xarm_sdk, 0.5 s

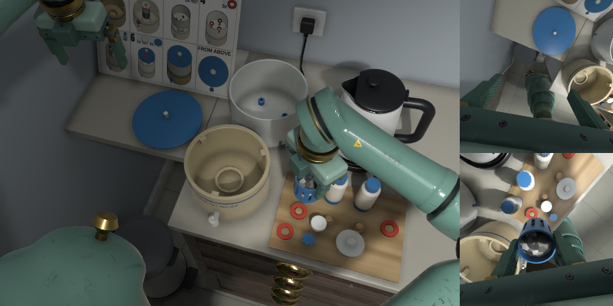R 420 -245 210, 0 -1 -100, -77 -64 1, 56. L 560 189 352, 0 0 -100, 0 -100 0, 110. Camera 60 -184 919, 49 12 -86, 14 -99 -6
right.set_servo_cartesian([419.7, -244.9, 210.4, 179.7, -0.2, -50.1])
right.set_gripper_position(430)
left.set_servo_cartesian([560.1, 189.0, 352.4, -179.9, 0.0, 0.0])
left.set_gripper_position(850)

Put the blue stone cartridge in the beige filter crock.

right.set_servo_cartesian([460.0, -147.4, 215.6, 180.0, -0.2, -50.0])
right.set_gripper_position(352)
left.set_servo_cartesian([559.9, 189.0, 352.4, -180.0, 0.0, 0.1])
